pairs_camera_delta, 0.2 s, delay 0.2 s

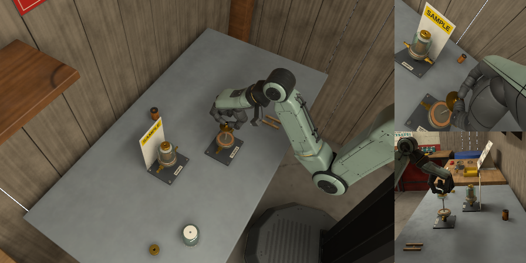R 96 -25 1023, 0 58 82, -86 -42 29, 0, tips 23 42 129, 25 66 131, 8 54 76, -13 52 67. Camera 974, 0 -57 -82

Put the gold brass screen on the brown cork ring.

position x=+3 y=-3 z=+9 rotation rx=+0.3 ry=+0.2 rz=+0.1 thumb thumb_x=+1 thumb_y=+6 thumb_z=-2 index index_x=+1 index_y=-5 index_z=-3 middle middle_x=+0 middle_y=+0 middle_z=+1 ring ring_x=+0 ring_y=+0 ring_z=+0
